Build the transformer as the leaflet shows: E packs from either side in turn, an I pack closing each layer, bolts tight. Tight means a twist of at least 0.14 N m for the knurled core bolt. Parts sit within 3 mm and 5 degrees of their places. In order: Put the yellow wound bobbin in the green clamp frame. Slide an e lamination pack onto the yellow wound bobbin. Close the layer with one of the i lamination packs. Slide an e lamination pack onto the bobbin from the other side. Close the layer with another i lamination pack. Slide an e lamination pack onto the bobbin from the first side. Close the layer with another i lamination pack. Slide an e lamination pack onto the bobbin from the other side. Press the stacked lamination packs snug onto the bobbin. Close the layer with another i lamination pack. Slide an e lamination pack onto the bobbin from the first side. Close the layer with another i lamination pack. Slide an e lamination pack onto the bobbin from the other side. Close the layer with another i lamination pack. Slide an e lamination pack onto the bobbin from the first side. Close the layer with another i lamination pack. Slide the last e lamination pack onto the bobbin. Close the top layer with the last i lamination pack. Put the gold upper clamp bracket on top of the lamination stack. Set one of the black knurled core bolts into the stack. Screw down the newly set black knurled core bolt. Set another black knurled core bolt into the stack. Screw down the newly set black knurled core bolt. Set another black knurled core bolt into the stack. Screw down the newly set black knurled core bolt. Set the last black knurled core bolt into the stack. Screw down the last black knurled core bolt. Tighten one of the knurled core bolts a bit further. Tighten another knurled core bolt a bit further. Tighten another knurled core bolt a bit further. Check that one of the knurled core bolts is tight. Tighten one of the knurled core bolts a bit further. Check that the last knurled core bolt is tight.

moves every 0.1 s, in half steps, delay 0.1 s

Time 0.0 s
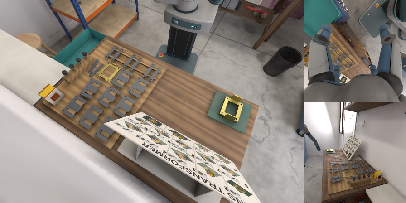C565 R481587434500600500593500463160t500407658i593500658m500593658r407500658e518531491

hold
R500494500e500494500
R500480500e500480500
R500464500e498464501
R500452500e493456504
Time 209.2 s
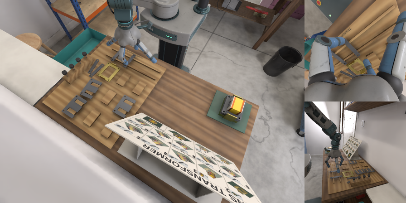C565 R475636378500600500454500411083t500448657i624500638m500551657r376500638e478522431

R494510505
hold
R500500500
hold
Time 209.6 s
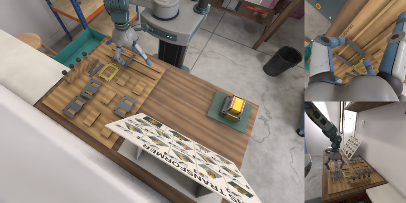C565 R473638380500600500448500415083t500448657i624500638m500551657r376500638e477523431

hold
R500506497
R500514497
R500524497
R500530500
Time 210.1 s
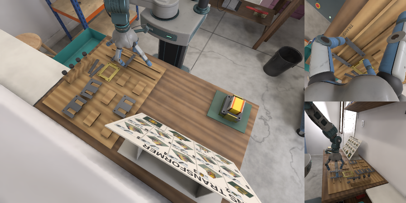C565 R473641379500600500448500414083t500448657i624500638m500551657r376500638e477523430

R500524500
R500514500
R500506500
hold
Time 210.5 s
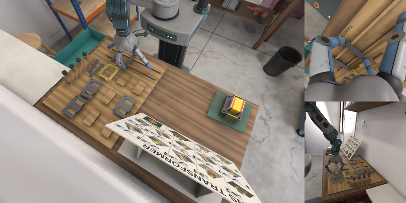C565 R473645379500600500448500414083t500448657i624500638m500551657r376500638e477525426

Rt500501500
hold
Rt500506500m500494500
Rt500512500m500488500
Rt500512500
Rt500512500m500488500
R500504500t500503499m500496499
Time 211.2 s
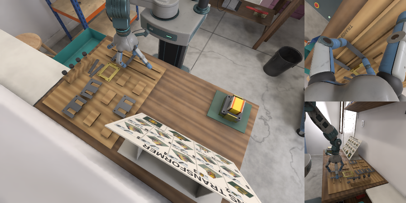C565 R473644379500600500448500414072t500454658i624500638m500546657r376500638e477525426

Rt500509497i497500503m500487497r502500502
Rt500514495i494500506m500479493r506500505
Rt500516495i493500506m500477493r507500506
Ri493500506r507500506
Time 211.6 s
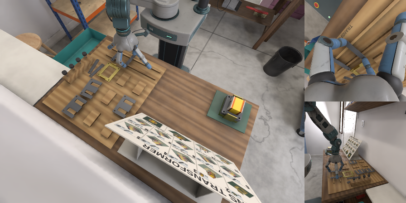C565 R473644379500600500448500414072t500454657i621500641m500545657r379500641e477525426

R500500500i493500505r507500505
R500496500i493500505r507500505
R502490499500500500500i493500505r507500505
R509476495i493500505r507500505
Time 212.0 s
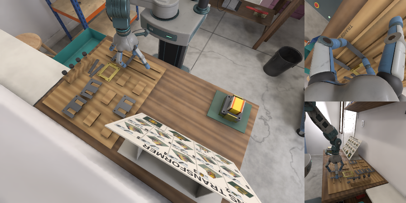C565 R473644379500600500448500414072t500455657i612500648m500546658r388500648e477525426

R521462488i493500505r507500505
R548456474
R574458458i499500500r502500501
R592468446i503500498r498500498
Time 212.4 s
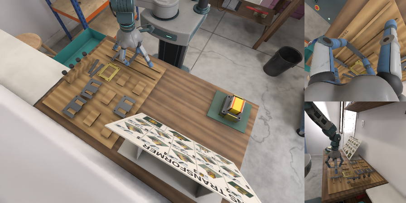C565 R483635374500600500448500414072t500455657i605500653m500546658r395500653e480522428

R599476441500498500500
R603482440i498500501r501500501
R606484440500498500500i498500501r506500503
R605484438e539518443
